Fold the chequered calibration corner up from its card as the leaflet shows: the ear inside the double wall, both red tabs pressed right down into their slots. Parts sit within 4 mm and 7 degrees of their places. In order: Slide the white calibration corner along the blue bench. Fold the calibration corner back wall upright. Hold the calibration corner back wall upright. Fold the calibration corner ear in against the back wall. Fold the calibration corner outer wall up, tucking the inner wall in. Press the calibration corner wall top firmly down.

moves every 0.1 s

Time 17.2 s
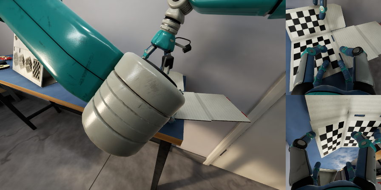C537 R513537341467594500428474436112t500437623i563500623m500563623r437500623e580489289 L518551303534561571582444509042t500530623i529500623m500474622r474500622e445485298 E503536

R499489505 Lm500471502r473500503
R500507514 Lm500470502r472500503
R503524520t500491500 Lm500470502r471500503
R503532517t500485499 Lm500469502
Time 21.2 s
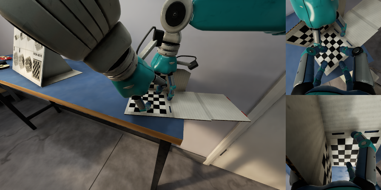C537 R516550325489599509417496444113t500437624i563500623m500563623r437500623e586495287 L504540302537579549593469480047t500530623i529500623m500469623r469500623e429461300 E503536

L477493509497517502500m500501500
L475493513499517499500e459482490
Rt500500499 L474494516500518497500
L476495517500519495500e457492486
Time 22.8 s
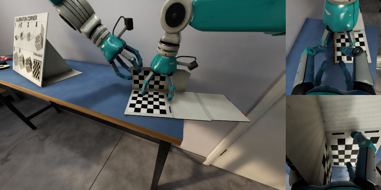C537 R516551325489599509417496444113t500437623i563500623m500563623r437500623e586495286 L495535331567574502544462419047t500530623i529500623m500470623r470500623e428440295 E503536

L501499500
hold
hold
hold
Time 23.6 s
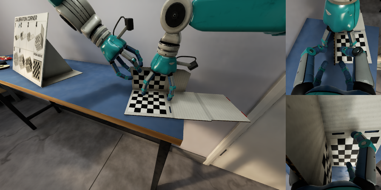C537 R516551325489599509417496444113t500437623i563500623m500563623r437500623e586495286 L495535331567574502544462419047t500530623i529500623m500470623r470500623e428441295 E503536

hold
L500497500t500495500i496500500m500505500r505500500
L499496499
Lt500495500i496500500m500505500r505500500
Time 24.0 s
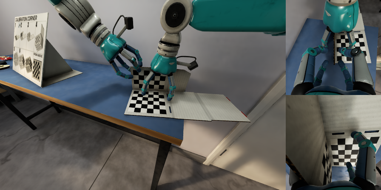C537 R516551325489599509417496444113t500437623i563500623m500563623r437500623e586495286 L495534331567574502544462419039t500526623i526500623m500474623r474500623e428440295 E503536

Lt500495500i496500500m500505500r505500500
Lt500495500i496500500m500505500r505500500
Lt500495500i496500500m500505500r505500500
Lt500495500i496500500m500505500r506500500
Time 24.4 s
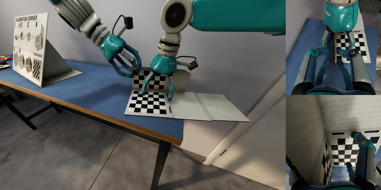C537 R516551325489599509417496444113t500437623i563500623m500563623r437500623e586495286 L495534331567574502544462419027t500520623i522500623m500479623r479500623e428440295 E503536

Lt500495500i496500500m500505500r506500500
Lt500495500i496500500m500506500r506500500
Lt500495500i495500500m500506500r506500500
Lt500495500i495500500m500506500r506500500
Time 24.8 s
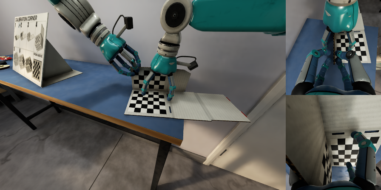C537 R516551325489599509417496444113t500437623i563500623m500563623r437500623e586495286 L495534331567574502544462419015t500514623i517500623m500485624r486500624e428440295 E503536

Lt500495500i495500500m500506500r506500500
Lt500500499i495500500m500506499r507500499
Li495500500m500506499r501500499
Lt500501500i495500500m500506500
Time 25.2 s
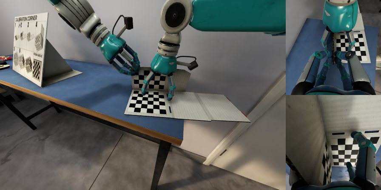C537 R517551325489599509417496444113t500437623i563500623m500563623r437500623e586495286 L495534331567574502544462419008t500513623i512500623m500491623r488500624e428440295 E503536

Li495500500m500501500
Lt500501500i495500499m500499499
Li494500500m500499499
Li494500500
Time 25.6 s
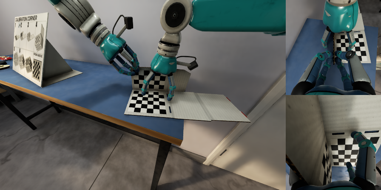C537 R516551325489599509417496444113t500437623i563500623m500563623r437500623e586495286 L495534331567574502544462419009t500514623i508500624m500491623r487500624e428440295 E503536

Lt500489495i485500490m500516491r516500491
Lt500479487i472500475m500530477r530500478
Lt500473480i465500462m500537465r537500466
R501506499 Lt500476482m500535466r535500468
R502502499499500502500 L500501501t500478483i465500465
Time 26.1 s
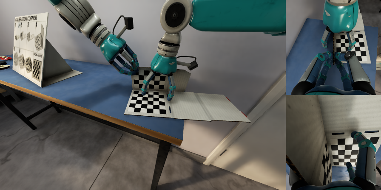C537 R516551325489599509417496444113t500437623i563500623m500563623r437500623e586495286 L495535331567574502544462419001t500508621i506500623m500494622r491500622e428440295 E503536

R504496499499499505500 L500504502i466500466
R509487498499498511500 L500506501499500500500
R515479497500498517500 L500507501498500500500
R517475497501497519500t500500501e541500485 L500507502496500501500
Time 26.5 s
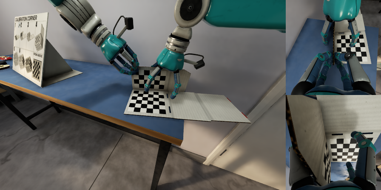C537 R520546324475597508420485443113t500437623i563500623m500563623r437500623e595496284 L495535332568573501544461419001t500508621i506500623m500494622r491500622e428441295 E503536

R516474498501497519500 L500507504493500501500
R515474499501497518500 L500507505492500501500
R516476498501497518500 L500507505492501502500
R516476496501496519500 L500507504493501502500
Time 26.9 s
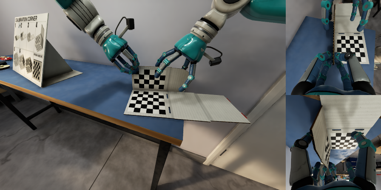C537 R526536323450586509429465439113t500437624i563500623m500563623r437500623e610497276 L496535334567574493544453424001t500508621i506500623m500494622r491500622e434442296 E503536

R515478495501496517500 L500507502494500502500
R510485490501498511500t500500499 Li466499467m501535465r534499469
R503493485
R498498482
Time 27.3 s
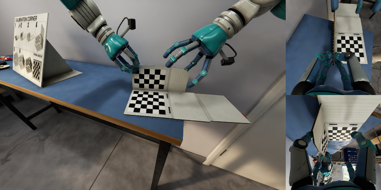C537 R530530320436577508438455436113t500437623i563500623m500563623r437500623e618499269 L496535335566574490545450426000t500508621i506500623m500494622r491500622e436444296 E503536

R494498482
R491498482
R488498483t500502501 Lt501479484i467499467m501535464r534499469
R485498486t500504501 Li466499467m501536464r534499469
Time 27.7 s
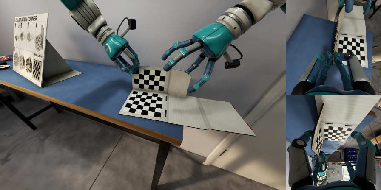C537 R526529312436577508438455436116t500433622i563500623m500563623r437500623e619500267 L496535335566574489545450426001t500508621i506500622m500494622r491500622e436444296 E503536

R482499489t500506502 Li466499468m501536464r534499469
R481499492t500507502 Lt501479484i467498467m501536463r534498469
R481499495 Lt501479484i467498467m501536463r534498469
R481498498t500506501 Lt501479484i467498467m501536463r534498469
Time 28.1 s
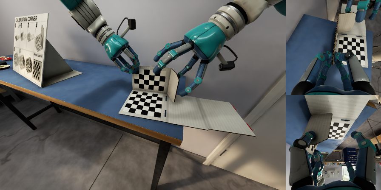C537 R520529308437577508437455436113t500436623i563500623m500563623r437500623e616501270 L496535335566574489544450426001t500508621i506500622m500494622r491500622e436444296 E503536

R482498501 Lt501479484i467498468m502536463r534498469
R483499503 Lt501479484i467498468m502536463r534498469
R485499505 Lt501479485i467498468m502536463r534498470
R488499506 Lt501479484i467498468m502536462r534498469
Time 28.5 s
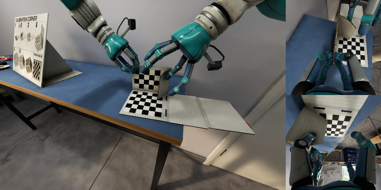C537 R513529309437577508438455436110t500439624i563500623m500563623r437500623e610502274 L496535335566574489545450426001t500508621i506500622m500494622r491500622e436444296 E503536

R491499506t500502500 Lt501479485i467498468m502536462r534498469
R493500506t500501500 Lt501480485i467498468m502536462r534498469
R498499504t500499500 Lt501480485i467498468m502536462r534498469
R518496500 Lt501480485i467498468m502536462r534498469
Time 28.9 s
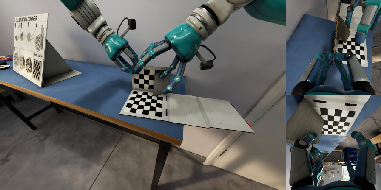C537 R510530311436577508438455436109t500441624i563500623m500563623r437500623e607502275 L496535335566574490545450426001t500508621i506500622m500494622r491500622e437444296 E503536

R540493495t500498500 Lt501480485i467498468m502536461r534498469
R551492493500500501500t500497500 Lt501480485i467498468m502536461r534498469
R551491494 Lt501480485i467498468m502536461r534498469
R551489495 Lt501480485i467498468m502537461r534497469
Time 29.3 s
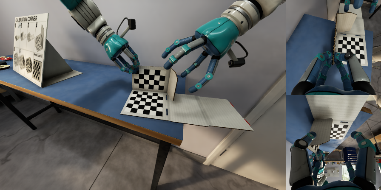C537 R529527309436576508438455436112t500438624i563500623m500563623r437500623e622499265 L496535335566574490545450426001t500508620i506500622m500494622r491500622e436444296 E503536

R552487496500499501500 Lt501480486i467497469m502537461r534497470
R550486496 Lt501480486i467497469m502537461r534497470
R549486496500500501500 Lt501480486i467497469m502537461r534497470
R549486496e524481470 Lt501480486i467497469m502537460r533497470
